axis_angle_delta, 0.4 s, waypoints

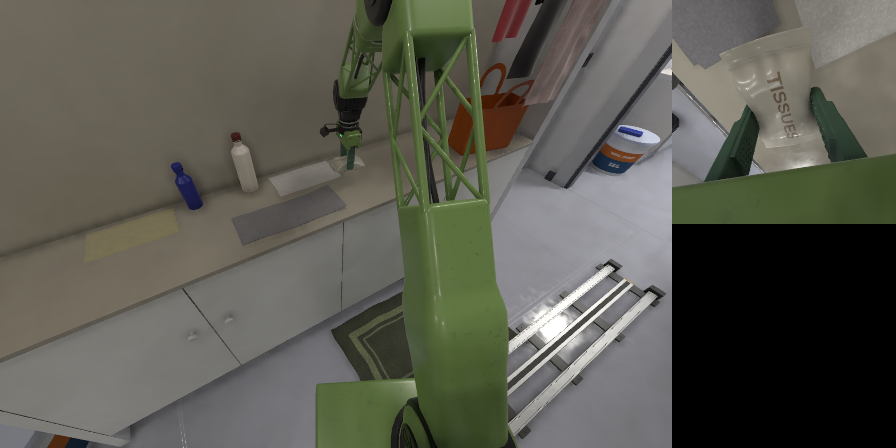R 867 107 94, 1 1 -100, 96 29 1, 55. Base. Camera 21 190 647, 70 -4 -72, -5 -100 0

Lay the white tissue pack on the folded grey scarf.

position: -7.4 9.0 0.1; rotation: -0.03 0.05 1.00 5.2; gripper: 5.4
